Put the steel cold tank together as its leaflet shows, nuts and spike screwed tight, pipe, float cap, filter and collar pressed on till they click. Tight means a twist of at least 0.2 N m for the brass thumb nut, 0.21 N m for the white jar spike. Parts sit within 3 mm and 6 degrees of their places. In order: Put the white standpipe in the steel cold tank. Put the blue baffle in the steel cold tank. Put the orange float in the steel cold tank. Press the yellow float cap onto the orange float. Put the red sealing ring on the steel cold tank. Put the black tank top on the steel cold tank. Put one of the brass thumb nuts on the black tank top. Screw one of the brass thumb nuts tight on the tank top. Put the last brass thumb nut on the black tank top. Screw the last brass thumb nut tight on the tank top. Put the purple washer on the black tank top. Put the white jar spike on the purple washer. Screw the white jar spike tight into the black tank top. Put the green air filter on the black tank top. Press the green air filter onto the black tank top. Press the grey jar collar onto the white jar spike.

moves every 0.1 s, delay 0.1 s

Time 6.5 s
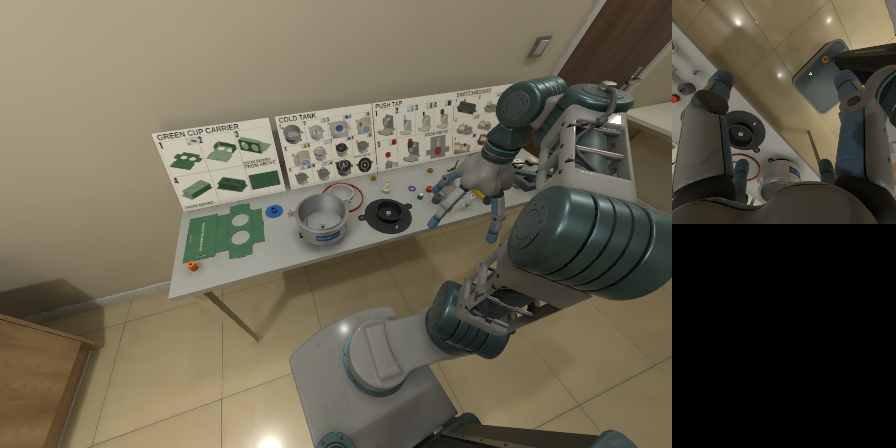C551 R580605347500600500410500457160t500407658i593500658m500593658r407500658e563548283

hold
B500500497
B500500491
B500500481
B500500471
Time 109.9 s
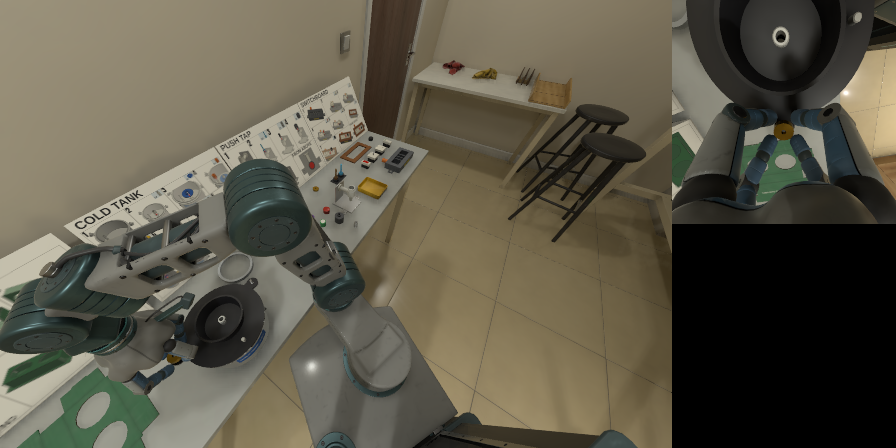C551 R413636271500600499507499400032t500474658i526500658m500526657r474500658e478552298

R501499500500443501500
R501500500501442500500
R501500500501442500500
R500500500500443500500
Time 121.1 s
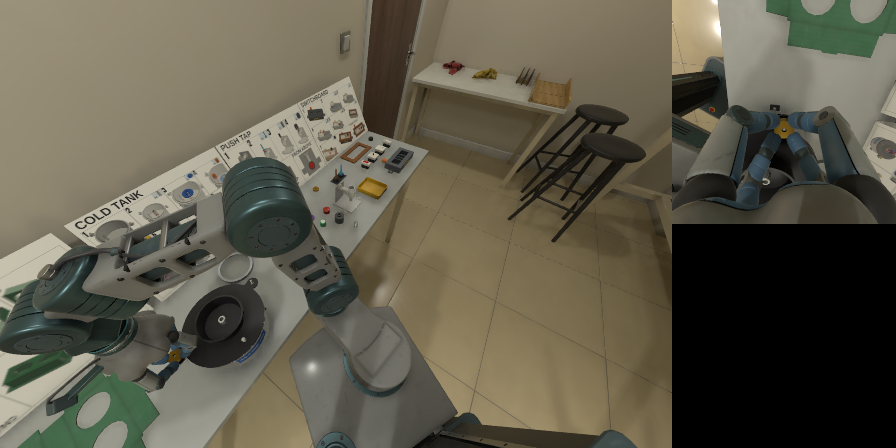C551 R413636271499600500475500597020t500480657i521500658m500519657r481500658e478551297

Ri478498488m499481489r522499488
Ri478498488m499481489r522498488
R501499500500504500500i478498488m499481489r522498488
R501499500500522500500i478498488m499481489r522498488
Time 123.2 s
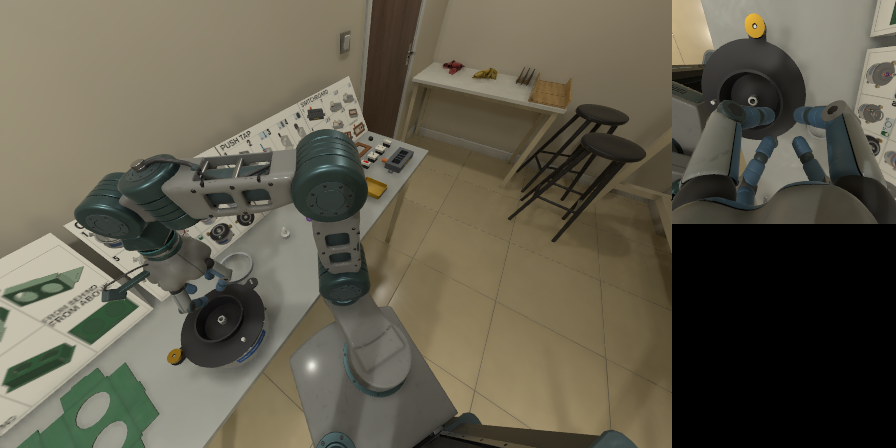C551 R425621303500600500488500599041t500470657i531500658m500530657r470500657e497549310

R517509546500481500500
R518509546501480500500
R517507546501480500500
R517507546501480500500
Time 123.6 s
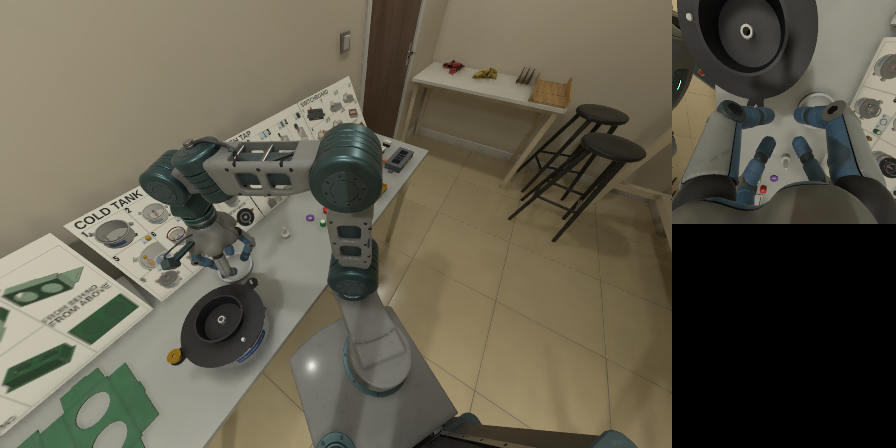C551 R433625325499600500457500590041t500470657i531500658m500530657r470500657e504549314

R518507547500481500500
R519507547500481499500
R518507548501480500500
R518508548501480500500
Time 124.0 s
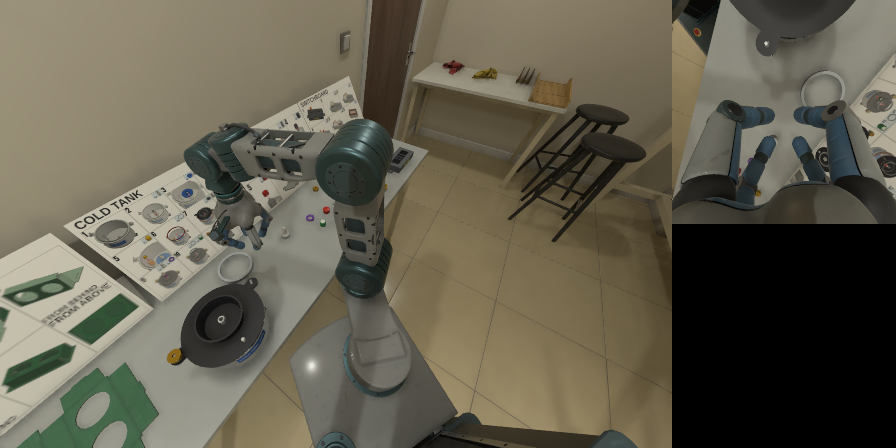C551 R441628344500600499434501575041t500470657i531500658m500530657r470500657e507549318

R518509547501481500500
R518509546501481500500
R518508545501480500500
R519508546500480500500
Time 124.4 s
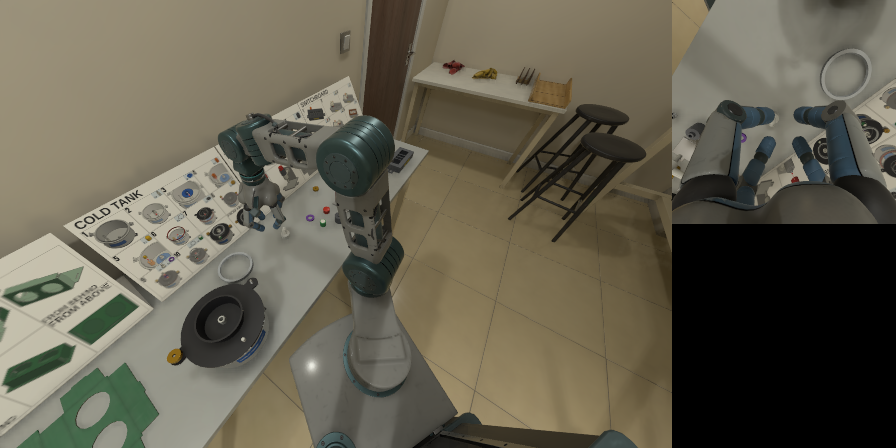C551 R447631362500600500417500556041t500470657i531500658m500530657r470500657e507551324

R518508547500481500500
R517508548501481500500
R517508548501481500500
R516508547501480500500
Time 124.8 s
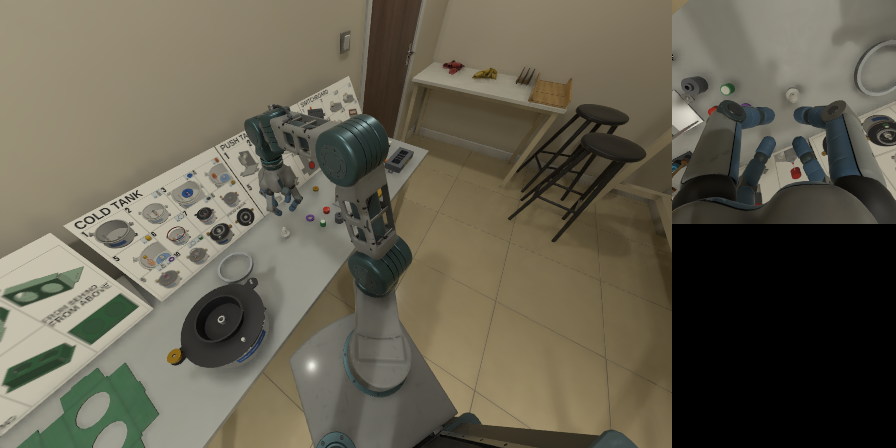C551 R456635384500600499404500527041t500470657i531500658m500530657r470500657e506554334

R517509547501480500500
R517508547501480500500
R518508547501481500500
R518508547501481501500
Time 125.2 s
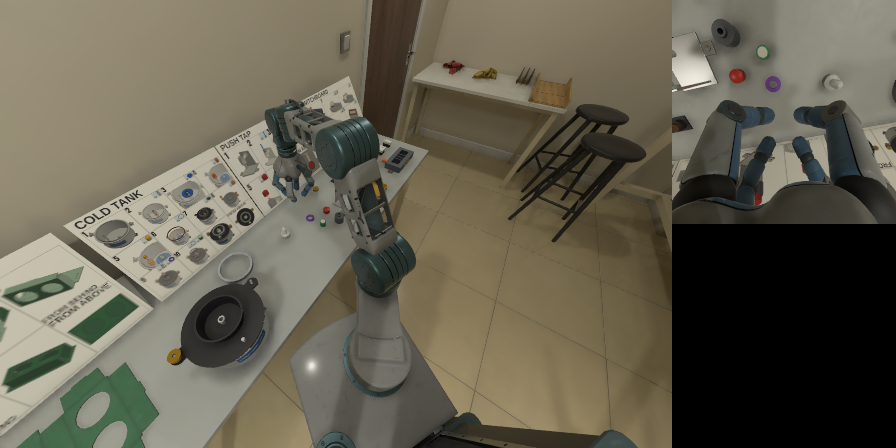C551 R462638401500600499400500502041t500470657i531500658m500530657r470500657e505560345

R518508547501481501500
R518509548501482500500
R519512549501484500500
R518517547501488500500
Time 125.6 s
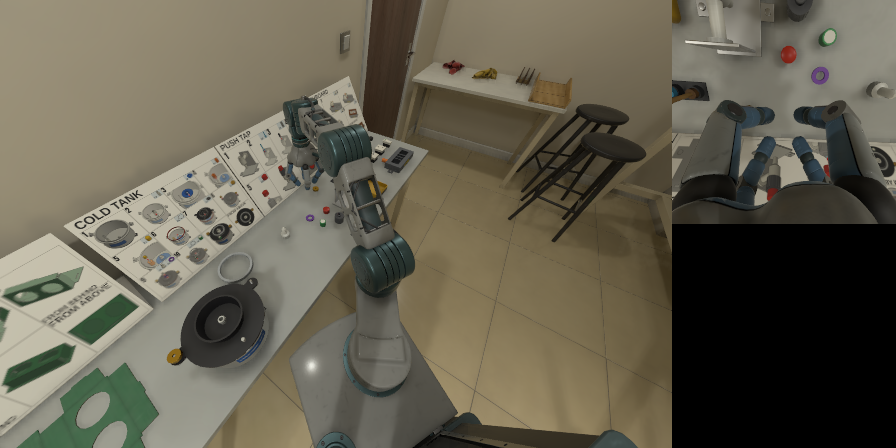C551 R471642424500600499404500473041t500470657i531500658m500530657r470500657e504569358

R516524541501492500500
R509527529501496500500
R503524517
R500516507
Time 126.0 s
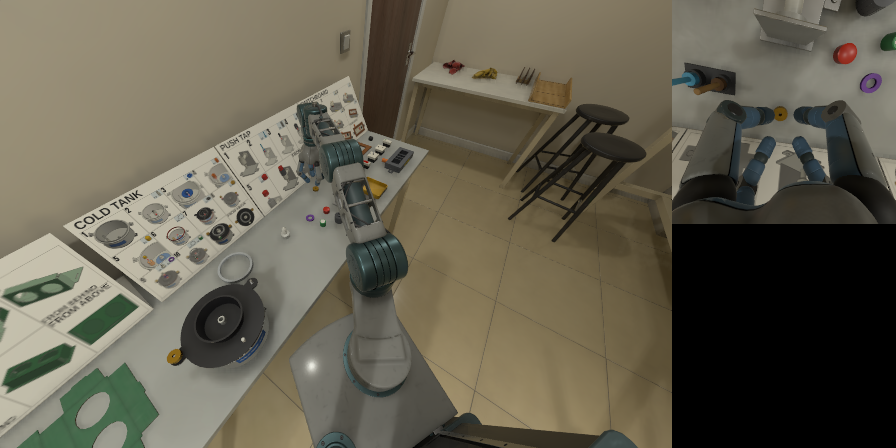C551 R477651438500600499407499463041t500470657i531500658m500530657r470500657e502584371

R499508502
R500502500501500500500
R500500500
hold
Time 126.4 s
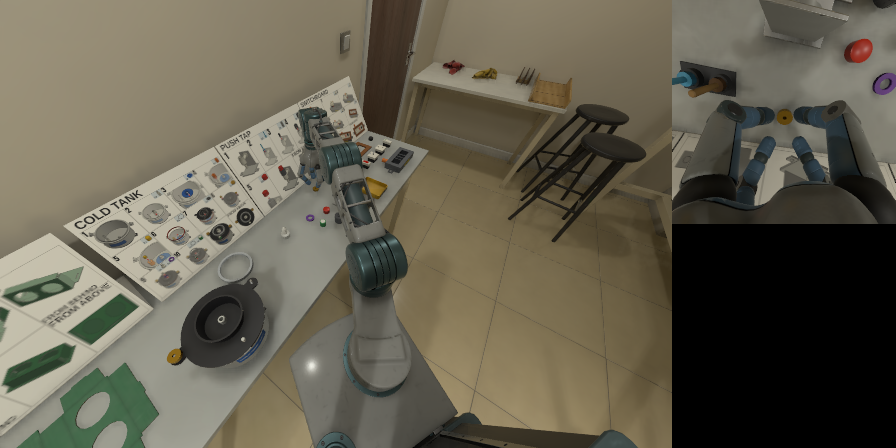C551 R477655440500600500407500463041t500470657i531500658m500530657r470500657e502587372

hold
hold
hold
R499512499
R498523499
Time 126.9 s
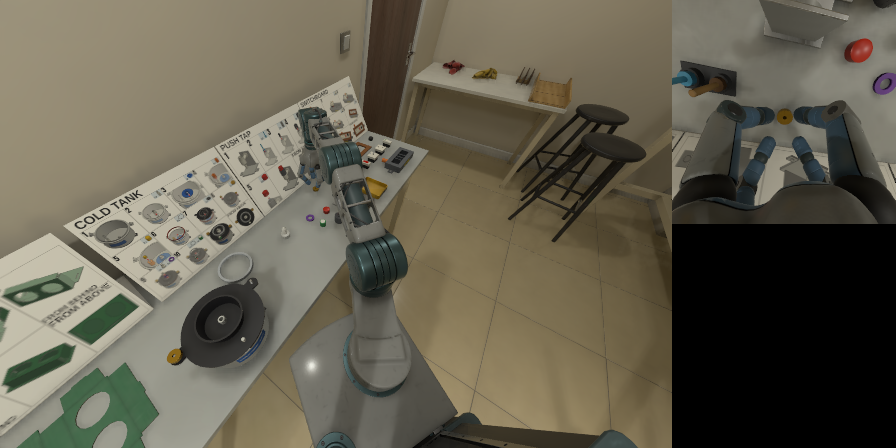C551 R477655440500600500407500463041t500470657i531500658m500530657r470500657e502587372

R498527499
R498522500e502508502
R499512500e502506501
R500504500
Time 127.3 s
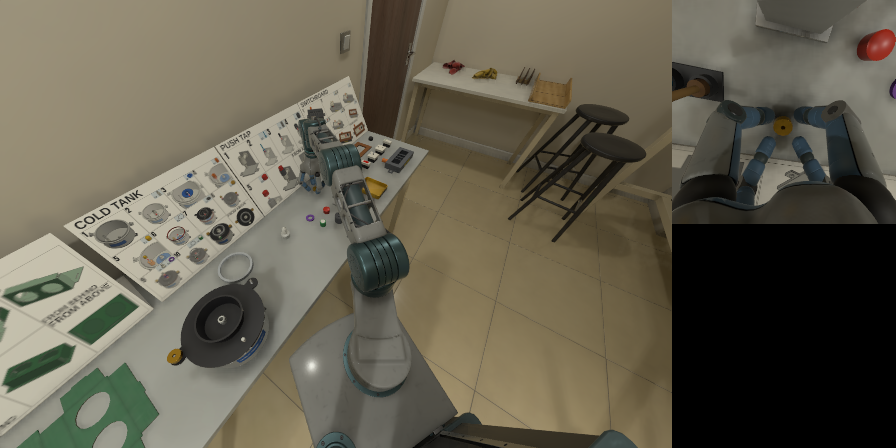C551 R476665439500600500407500463041t500470657i531500658m500530657r470500657e502589373

hold
hold
hold
Rt500504500i494500499m500495500r505500500
hold
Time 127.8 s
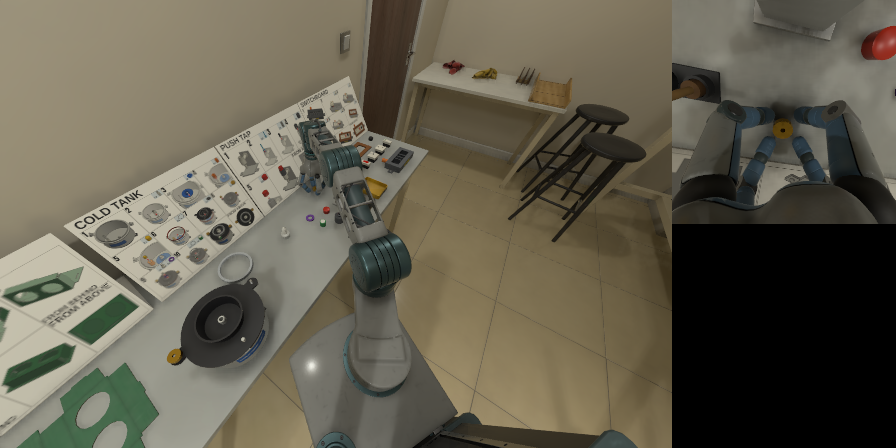C551 R476666439500600500407500463041t500470657i531500658m500530657r470500657e502590373

Rt500504500i494500500r505500500
Rt500504500i495500500m500495500r505500500
Rt500504500i496500500m500495500r505500500
Rt500504500i495500500m500495500r505500500
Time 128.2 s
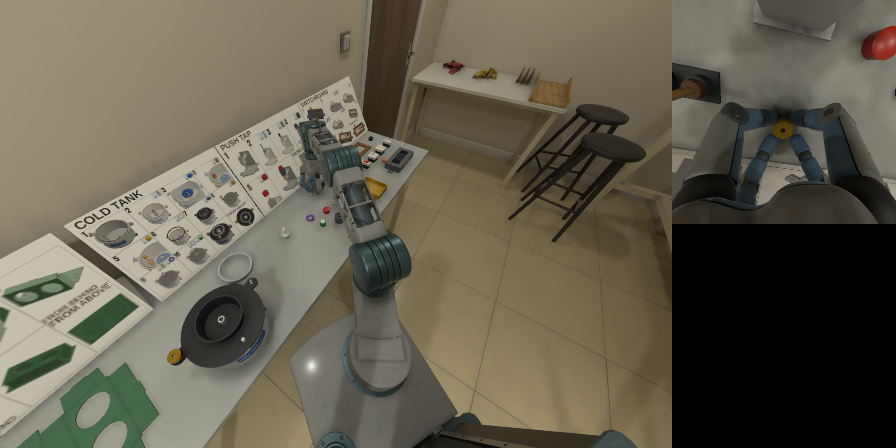C551 R476666439500600500407500463033t500474657i525500657m500526657r475500657e502590373

Rt500504500i495500500m500495500r505500500
Rt500499500i495500500m500495500r501500500
Rt500501499i498500499m500498499r503500499
Rt500504498i494500497m500494497r508500497
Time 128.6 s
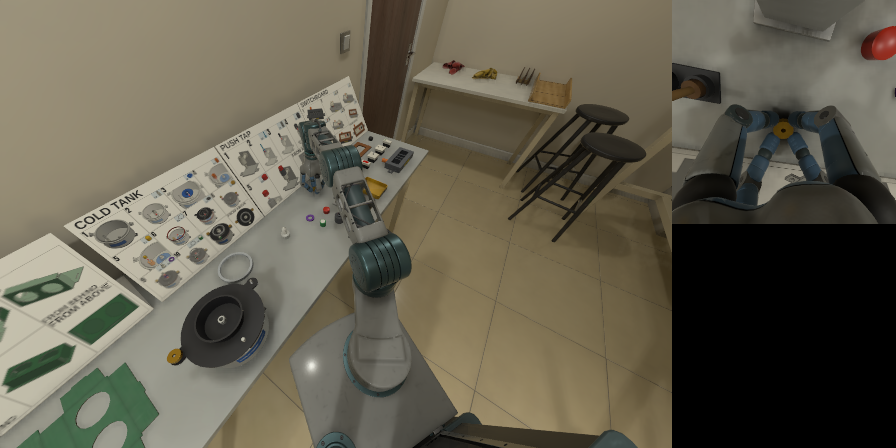C551 R476665439500600500407500463024t500477658i521500658m500521658r478500658e502590373

Rt500508497i490500494m500490495r512500494
Rt500506498i491500496m500492496r510500495
hold
R500498499i491500496
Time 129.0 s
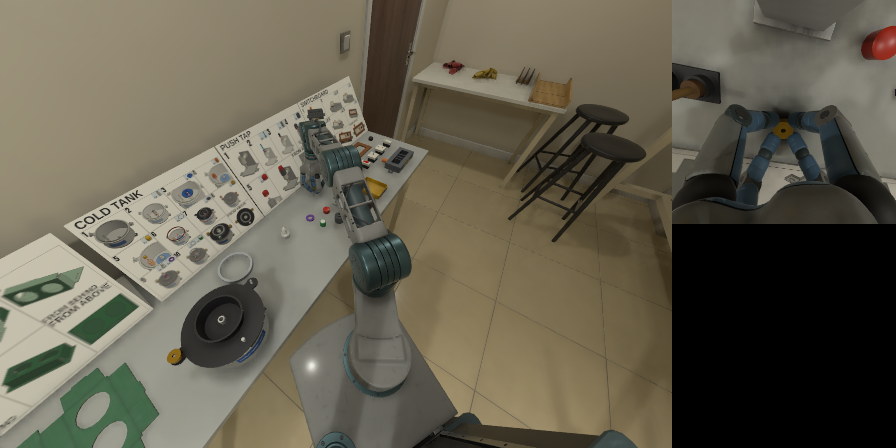C551 R476666439500600500407500463022t500478657i521500657m500520657r479500657e502590373

R499487496t500506498
R498475491500499500500
R494466478500495500500t500506497m500492496
R490465465500490500500i490499495r510499495
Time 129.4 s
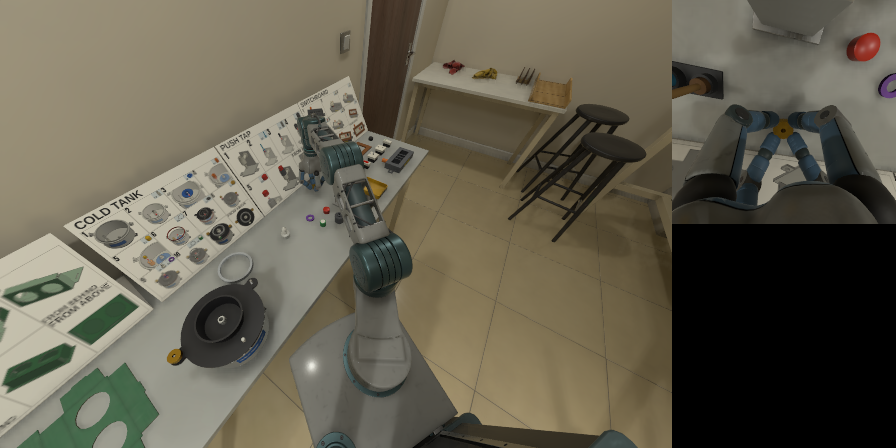C551 R476659437500600500408500462022t500478657i521500657m500520657r479500657e503586371

R488469454500481500500t500507497i489499495m500491496r511499495
R487475449499473500500i488499494m500490495r512499494
R487481445499468500500r512499494
R487485444499466500500i488499495
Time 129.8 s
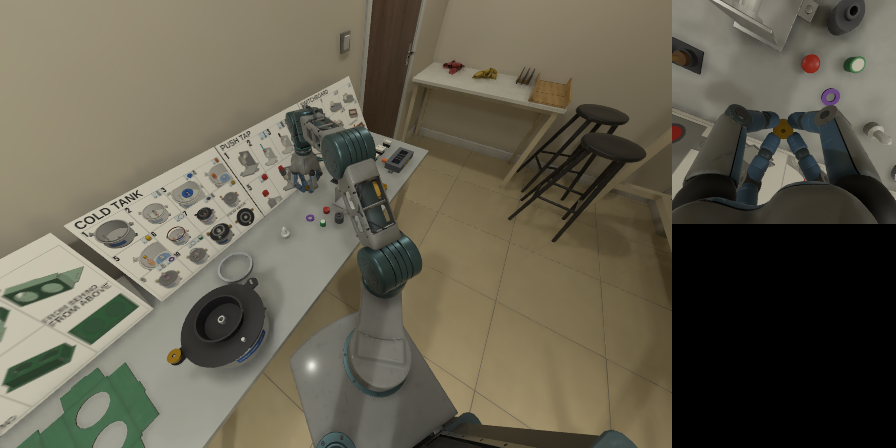C551 R470647418500600501423500436022t500478657i520500657m500519657r479500657e506570358

R487488443499465499500t500508497i489499495r512499495
R486490444499464499500
R485490444499464500500
R486489445499465500500
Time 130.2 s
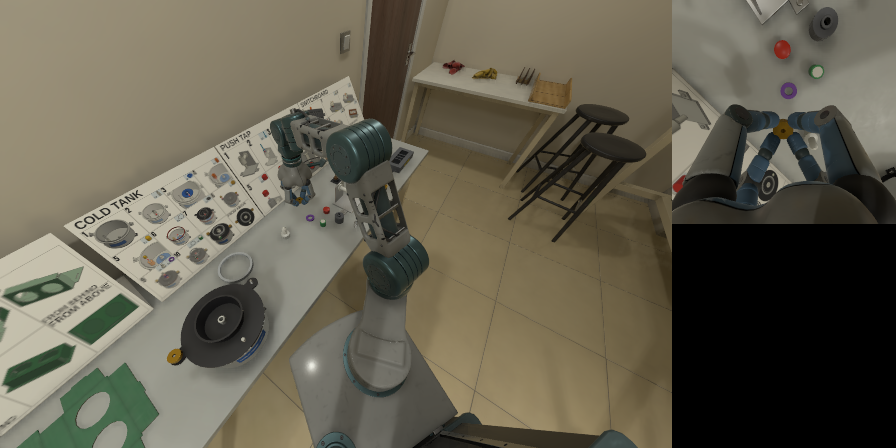C551 R465642394500600501464501407022t500478657i520500657m500519657r479500657e510560343

R486488447499465500500
R484488448499465500500
R484489447499465500500
R484490446499465500500i489499495r512499495
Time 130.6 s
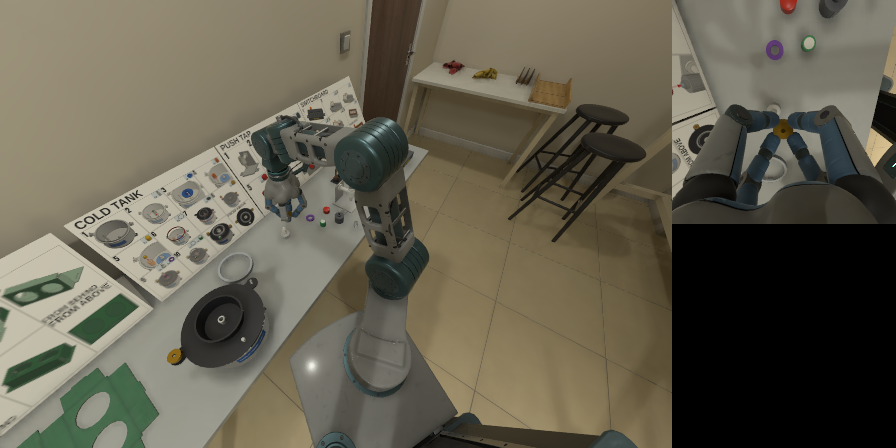C551 R459638372500600501513501401022t500478657i520500657m500519657r480500657e514554331

R485490445499465500500i489499495r512499495
R485491445500465499500i489499495r512499494
R485491444500465499500i489499495r512499494
R485490445499465500500i489499495r512499494
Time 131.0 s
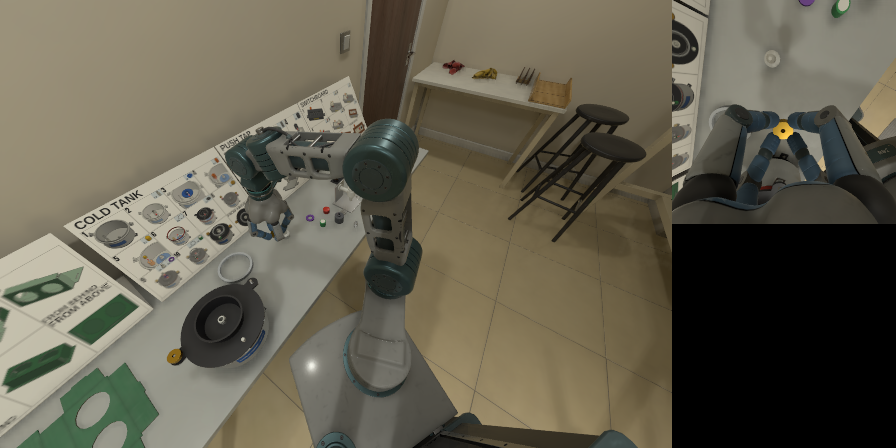C551 R453634349500600501560501420022t500478657i520500657m500519657r480500657e517551322

R486490445499467500500i489499495r512499495
R486491445499470500500i489498495r512498495
R486493447499477500500i489498495r512498495
R487496454499484500500i489498495r512498494
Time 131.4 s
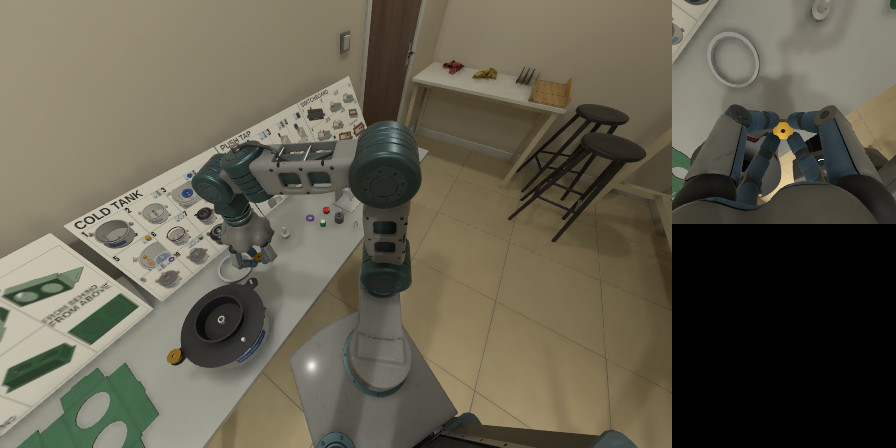C551 R447630326500600501589501455022t500478657i520500657m500519657r480500658e517549317

R491503468499492500500i489498495r512498494
R495510482i489498495r513498494
R499509493i489498495r512498494
R500504499500500500500i489498495r512498494
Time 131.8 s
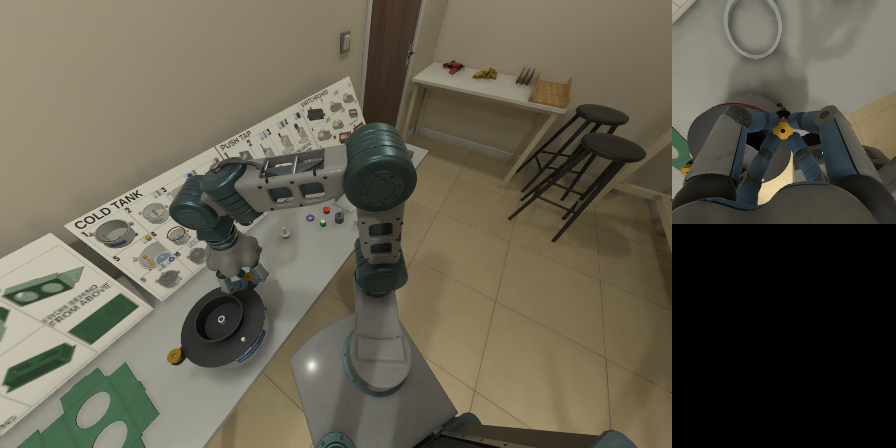C551 R444632314500600500593500464022t500478657i520500657m500519657r480500657e514549315

Ri489498495r512498494
Ri489498495m500491496r512498494
Ri489498495r512498494
R499500501i489498495r512498494
R498503502i489498495r512498494
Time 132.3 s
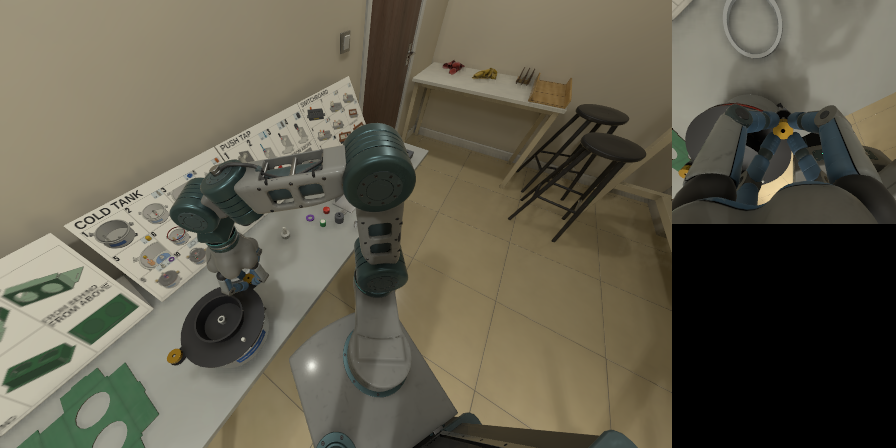C551 R444632314500600500594500465022t500478657i520500657m500519657r480500657e514549315

R498506502i489498495r512498494
R500508501i489498495r512498494
R501507501i489498495r512498494
Ri489498495r512498494
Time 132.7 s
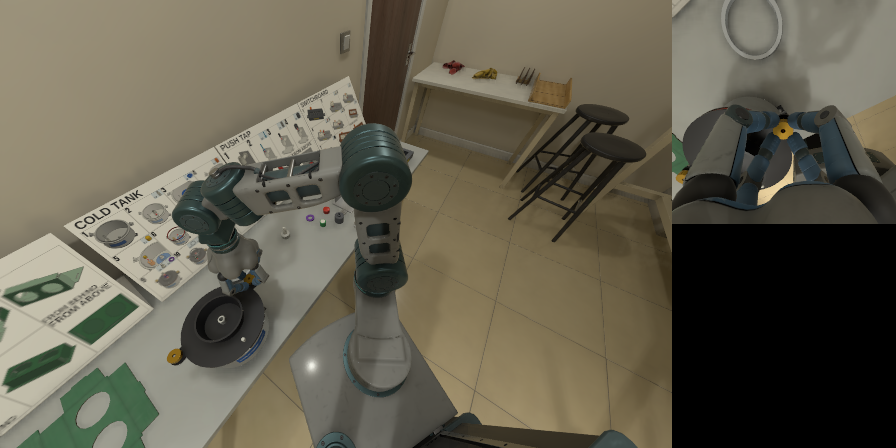C551 R443634315500600500594500465022t500478657i520500657m500519657r480500657e513550315

R499501500i489498495r512498494
Ri489498495r513498495
Ri489498495r513498495
R499500500500501500500t500508496i487498494m500489495r514498494
R499500501500505500500t500509496i486498493m500487494r515498492
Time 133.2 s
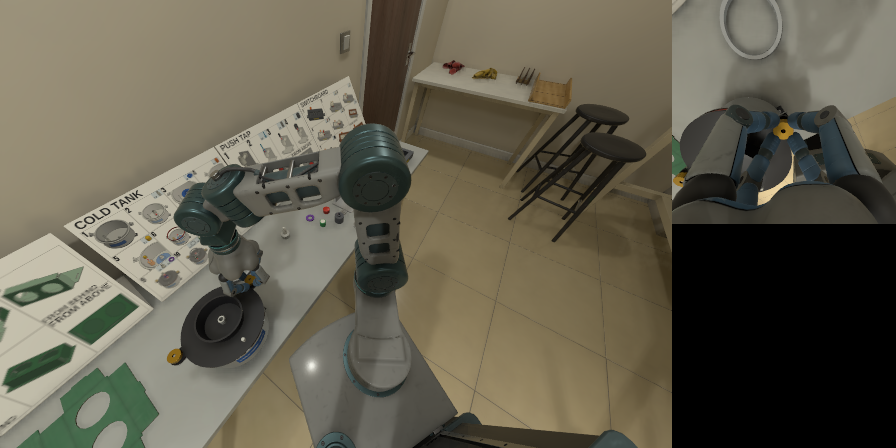C551 R443635315500600500593500465022t500479657i520500657m500520657r480500658e512550315

R499500501500512500500i486498493r515498492
R499500501500529500500i486498493r516498492
R499499501500546500500i486498493r515498492e501503499
R498500501500555500500i486498493r515498492
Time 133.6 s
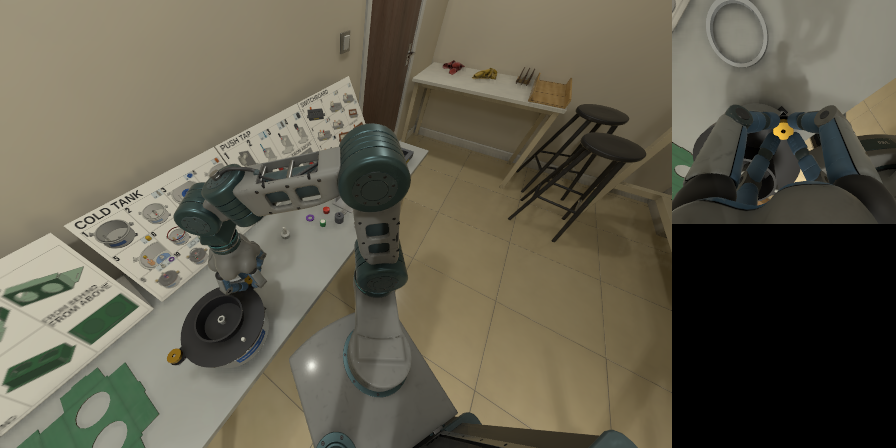C551 R443636315500600500580500439022t500479657i520500657m500520657r480500657e512550316

R498500501500557501500i486498493r515498492
R498500501500558501500i486498494r516498493
R498500501500558500500i486498493r515498493
R499500501500557500500i485498493r515498493
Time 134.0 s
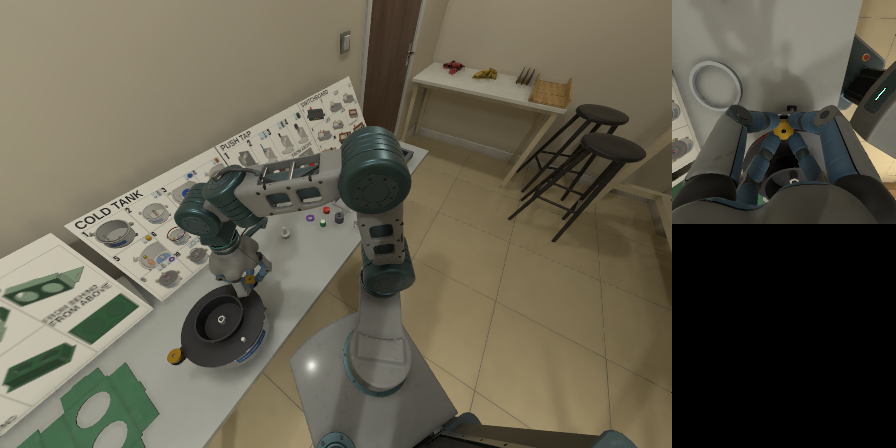C551 R443636315500600500521500402021t500479657i520500657m500520657r480500657e512550315

R499500501500557500500i485498493r515498493
R499500501500557500500i485498493r515498493
R499500502500557500500i485498493r515498493
R499500502500557500500i485498493r515498493
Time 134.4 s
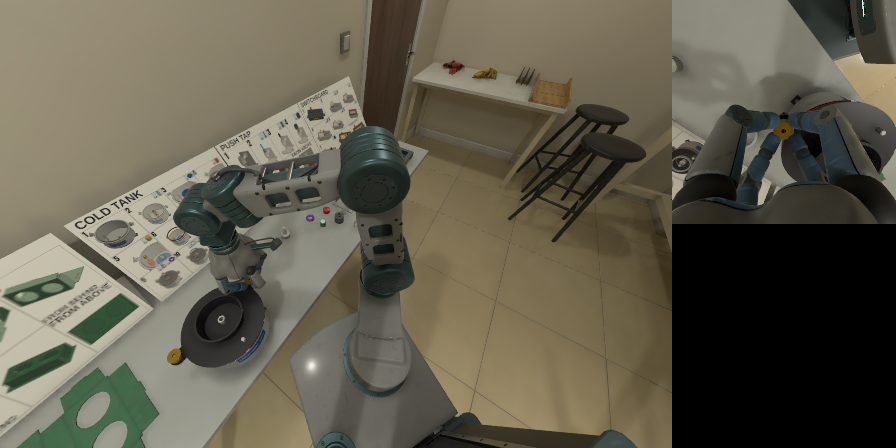C551 R443636315500600500435500424021t500479657i520500657m500520657r480500657e512550315

R499499502500557500500i485498493r514498493
R499500502500557500500i485498493r514498493e500504499
R499500501500557500500i485498493r514498493
R499500501500557501500i485498493r514498493
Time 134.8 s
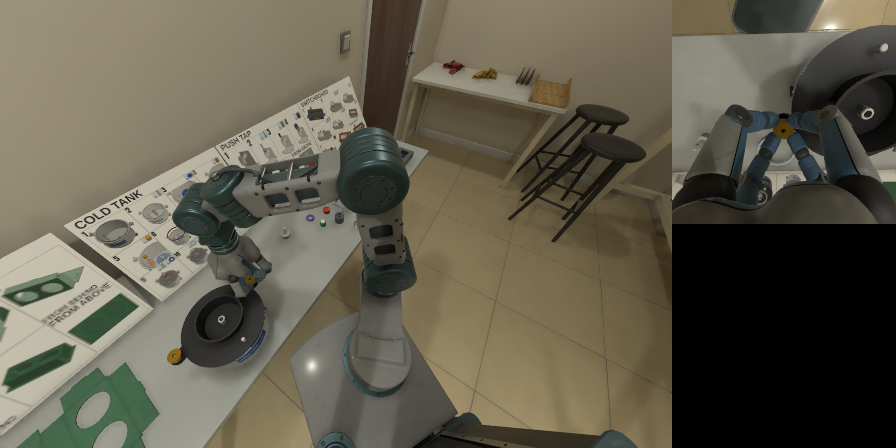C551 R443635315500600500400500494022t500479657i521500657m500519657r480500657e512551315

R499500501500557501500i485498493r514498493
R500500501500557501500i485498493r514498493
R500500501499557500500i485498493r515498493
R499500500499556500500i485498493r515498493
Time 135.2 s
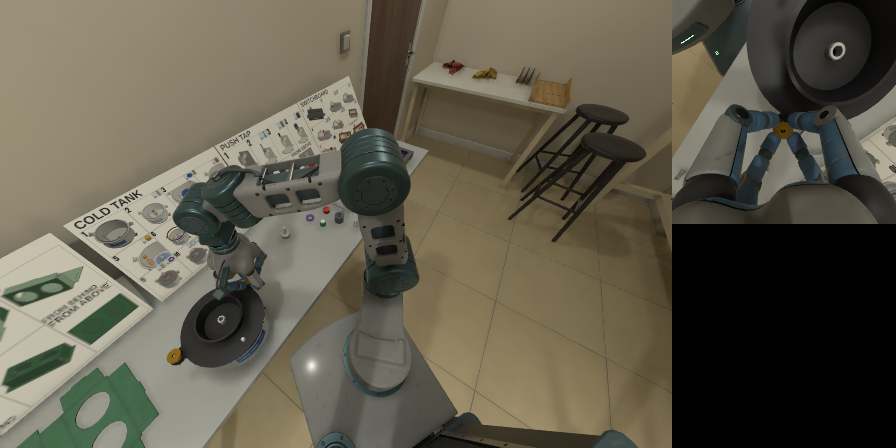C551 R443635315500600500428500569021t500478657i520500657m500519657r480500657e512551315

R499500500500556500500i486498493r515498493
R499500500500556500500i486498493r515498493
R500500500500556500500i486497493r515497492
R499500500500556500500i486497493r516497492
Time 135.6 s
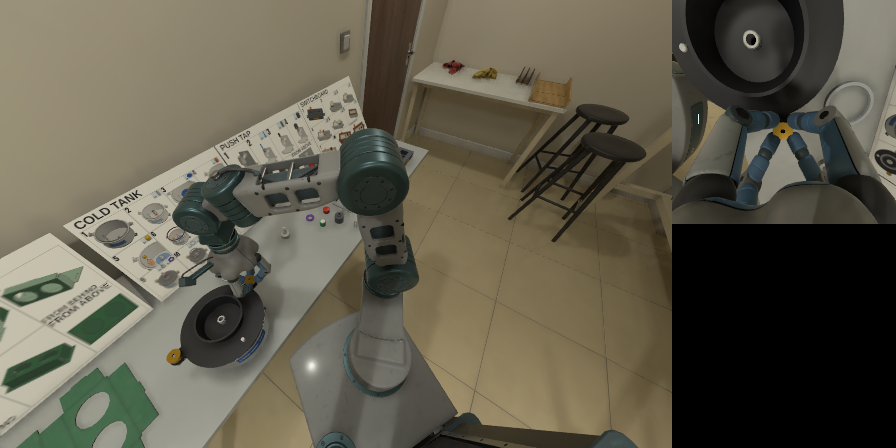C551 R443635315500600500490500600021t500478657i520500657m500519657r479500658e512551315

R499500500500556501500i486497493r516497492e501503497
R499500500500557501500i487497493r516497492e502504497
R499500499500557501500i487497494r516497492
R498500500500556500500i487497493r516497492
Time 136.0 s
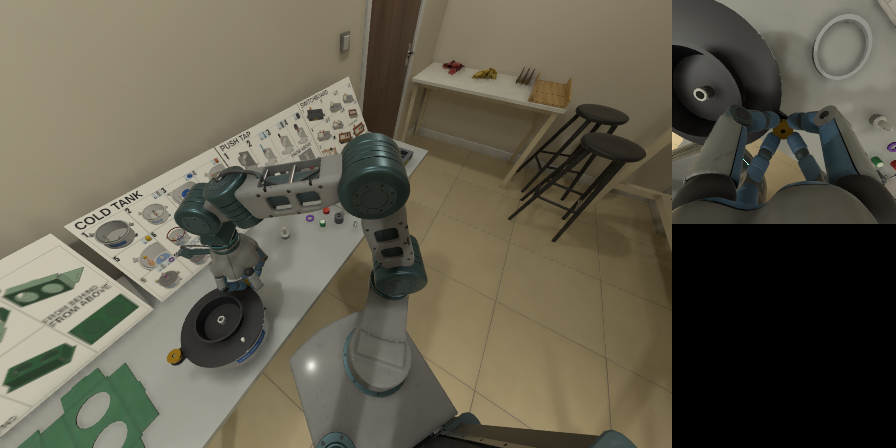C551 R443636315500600500573500568021t500479657i520500657m500519657r479500657e512552314

R498499500500552500500i487497494r516497493
R498500500500534500500t500509496i487497494r516497493
Ri487498494r516498493
Ri487498494r516498492
